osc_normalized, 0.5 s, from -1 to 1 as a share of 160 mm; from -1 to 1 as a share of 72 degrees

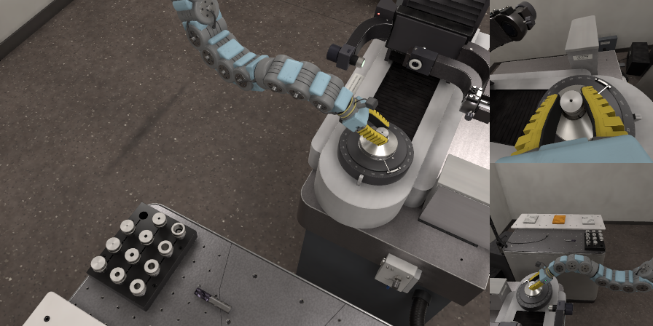R 846 -57 109, 79 21 -57, 26 -97 0, 34. Base. Camera 909 -949 1167, -28 48 -83, 87 49 -1

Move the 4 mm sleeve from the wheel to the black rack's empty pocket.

[-0.002, -0.002, 0.304, 0.000, 0.000, 0.000, 0.91, 0.000, 0.000, 0.000]
